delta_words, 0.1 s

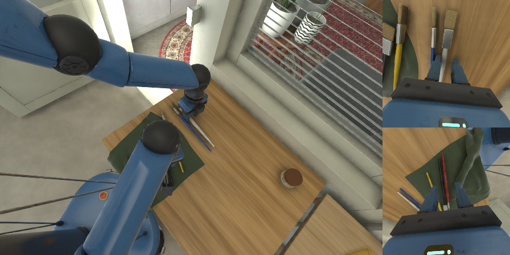R -28 580 154, -1 100 4, -94 0 -35, 42. L 60 661 375, -1 100 0, 79 0 61, 28. Base. Camera 679, 9 90 43, 100 -9 0

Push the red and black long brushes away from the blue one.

R left 2 down 2 away 12 cw 1 L left 2 up 19 away 2
